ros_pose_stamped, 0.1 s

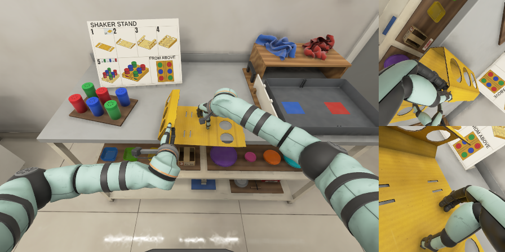R 631 -60 834, 1 0 -100, 92 40 1, 60, tips 12 3 105, 18 76 105, 4 75 105. L 529 68 915, 97 -5 25, -25 4 97, 0, tips 13 -36 104, 17 -45 105, 3 -44 105. Base. Head 0 42. Camera 139 0 1369, 65 0 -76, 0 -100 0
right_pose: {position: {x: 0.6314, y: -0.0603, z: 0.8342}, orientation: {x: 0.549, y: 0.836, z: 0.003, w: 0.005}}
right_gripper: {position: 0.0602}
right_thumb: {thumb_x: 0.0123, thumb_y: 0.0026, thumb_z: 0.1046}
right_index: {index_x: 0.0177, index_y: 0.0756, index_z: 0.1054}
right_middle: {middle_x: 0.0036, middle_y: 0.0753, middle_z: 0.1053}
left_pose: {position: {x: 0.5289, y: 0.0678, z: 0.9151}, orientation: {x: 0.437, y: 0.427, z: 0.537, w: 0.581}}
left_gripper: {position: 0.0000}
left_thumb: {thumb_x: 0.0125, thumb_y: -0.0355, thumb_z: 0.1043}
left_index: {index_x: 0.0173, index_y: -0.0448, index_z: 0.1046}
left_middle: {middle_x: 0.0028, middle_y: -0.0440, middle_z: 0.1045}
base: {forward: 0.0000, left: 0.0000, turn_left: 0.000}
head: {pan: -0.001, tilt: 0.733}

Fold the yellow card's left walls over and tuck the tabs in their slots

right_pose: {position: {x: 0.6301, y: -0.0618, z: 0.8265}, orientation: {x: 0.549, y: 0.836, z: -0.002, w: 0.000}}
right_gripper: {position: 0.0453}
right_thumb: {thumb_x: 0.0124, thumb_y: 0.0054, thumb_z: 0.1052}
right_index: {index_x: 0.0177, index_y: 0.0757, index_z: 0.1055}
right_middle: {middle_x: 0.0036, middle_y: 0.0701, middle_z: 0.1063}
left_pose: {position: {x: 0.5289, y: 0.0662, z: 0.9096}, orientation: {x: 0.491, y: 0.363, z: 0.583, w: 0.536}}
left_thumb: {thumb_x: 0.0187, thumb_y: -0.0738, thumb_z: 0.0776}
left_index: {index_x: 0.0160, index_y: -0.0208, index_z: 0.0892}
left_middle: {middle_x: 0.0045, middle_y: -0.0314, middle_z: 0.0971}
